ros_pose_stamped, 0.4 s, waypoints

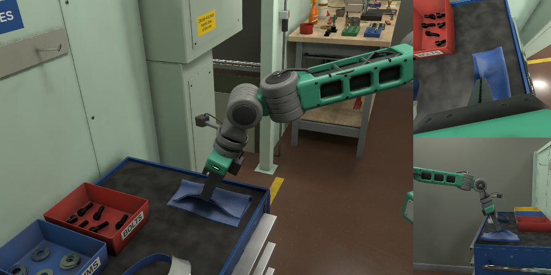R 692 -213 1011, 29 -24 -93, -64 -77 0, 3. Camera 897 493 1564, -26 -84 -48, -95 32 -6
pose: {position: {x: 0.6916, y: -0.2128, z: 1.0107}, orientation: {x: 0.923, y: -0.333, z: 0.181, w: 0.065}}
gripper: {position: 0.0027}

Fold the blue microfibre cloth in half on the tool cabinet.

pose: {position: {x: 0.6992, y: -0.2050, z: 1.0076}, orientation: {x: 0.922, y: -0.334, z: 0.184, w: 0.067}}
gripper: {position: 0.0000}
